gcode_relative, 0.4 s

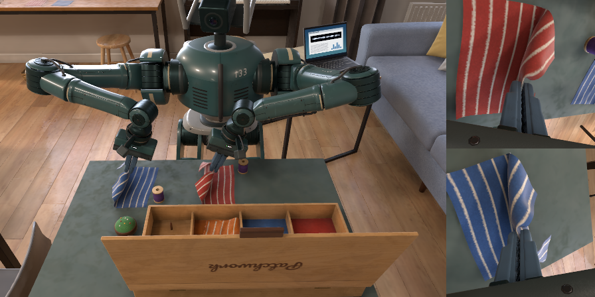R 300 -277 74, -3 -35 -94, -6 -94 35, 2. L 298 -21 73, 0 -39 -92, 0 -92 39, 2. Base. Camera 1060 -9 746, -79 1 -62, 2 100 0

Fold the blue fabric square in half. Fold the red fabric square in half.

T1 G91 G1 X1.1 Y30.5 Z-14.5 A-11.8 B0.6 C-0.1 S0.3
T2 G91 G1 X-0.2 Y29.4 Z-15.3 A-12.8 B0.2 C0.0 S0.0
